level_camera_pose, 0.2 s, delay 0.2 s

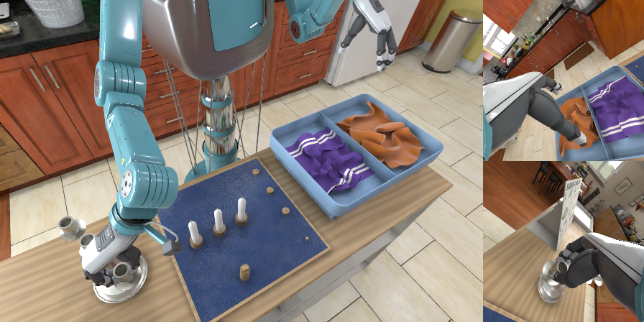R -219 527 175, 1 100 -1, -90 1 -45, 20, tips 16 29 124, 24 62 126, 6 66 125. L 317 341 658, 0 100 0, -70 0 72, 96, tips 15 12 123, 21 -106 124, 4 -106 125. Base. Camera 713, 1 75 66, 100 -2 0
R445632294501600499410501455020t500500500i500500500m500500500 L579585415500600500430500572096t500500500i500500500m500500500 B500500500

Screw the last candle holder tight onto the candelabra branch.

R445632295500600500409500458025t500498500i500504500m500504500 L579585415500600500431500572096
